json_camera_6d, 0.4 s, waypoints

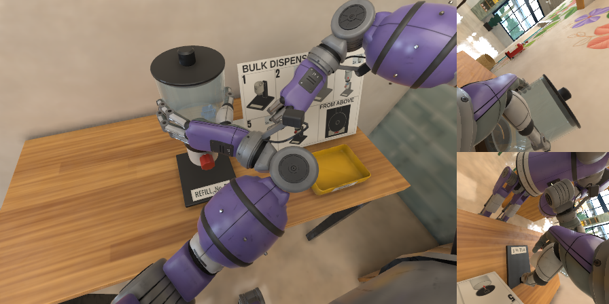R 117 -80 493, -40 35 85, -46 73 -51, 33, tips 15 14 124, 15 80 125, 6 44 74, -10 40 66. L -61 -103 389, -32 -77 55, 95 -26 19, 96, tips 16 15 121, 21 -113 120, 4 -113 121, -13 -113 117. Base. Head -22 55. Camera 1375, 0 -58 -82
{"right": {"position": [0.117, -0.080, 0.493], "rotation": [0.795, 0.592, 0.131, -0.457, 0.727, -0.513], "gripper": 0.033, "thumb": [0.015, 0.014, 0.124], "index": [0.015, 0.080, 0.125], "middle": [0.006, 0.044, 0.074], "ring": [-0.010, 0.040, 0.066]}, "left": {"position": [-0.061, -0.103, 0.389], "rotation": [0.005, -0.580, -0.814, 0.948, -0.258, 0.189], "gripper": 0.096, "thumb": [0.016, 0.015, 0.121], "index": [0.021, -0.113, 0.120], "middle": [0.004, -0.113, 0.121], "ring": [-0.013, -0.113, 0.117]}, "base": [0.000, 0.000, 0.000], "head": [-0.380, 0.953]}

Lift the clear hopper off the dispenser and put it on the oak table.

{"right": {"position": [0.117, -0.081, 0.493], "rotation": [0.795, 0.593, 0.131, -0.457, 0.727, -0.513], "gripper": 0.033, "thumb": [0.015, 0.014, 0.124], "index": [0.015, 0.081, 0.125], "middle": [0.006, 0.044, 0.074], "ring": [-0.010, 0.040, 0.066]}, "left": {"position": [-0.071, -0.118, 0.371], "rotation": [0.004, -0.581, -0.814, 0.959, -0.227, 0.167], "gripper": 0.096, "thumb": [0.017, -0.014, 0.125], "index": [0.020, -0.091, 0.126], "middle": [0.004, -0.101, 0.124], "ring": [-0.012, -0.109, 0.119]}, "base": [0.000, 0.000, 0.000], "head": [-0.379, 0.953]}
